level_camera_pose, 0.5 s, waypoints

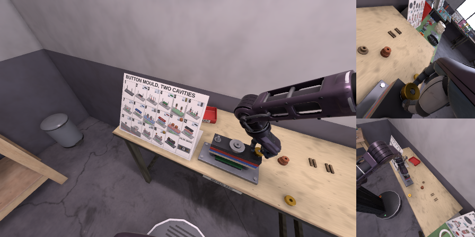R 286 414 235, 0 100 0, 91 0 -41, 16, tips 14 20 104, 13 58 105, 6 37 53, -9 36 47, -18 35 43. Base. Camera 564, 0 72 69, 100 0 0
R572603309500600500591500459016t500500500i500500500m500500500r500500500l500500500 B500500500

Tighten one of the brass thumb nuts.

R572604309500600500591500459028t500491500i500508500m500500503r500499502l500500502
